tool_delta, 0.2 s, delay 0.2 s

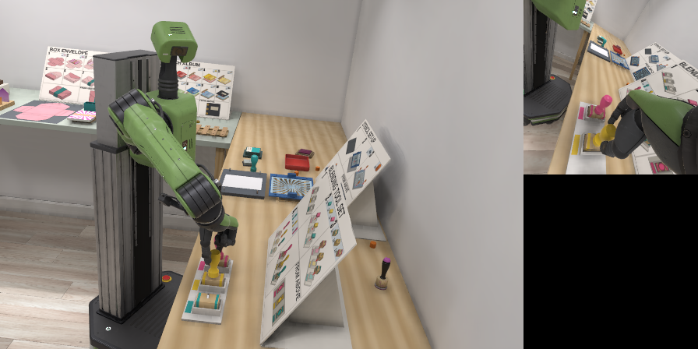R -56 575 877, -2 100 1, 46 0 89, 20, tips 14 23 124, 17 70 125, 7 45 70, -11 42 62. Base. Camera 675, 4 39 92, 100 -10 0

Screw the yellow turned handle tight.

R500500500500500500483t486513500i513487499m500500500r500500500 B500500500
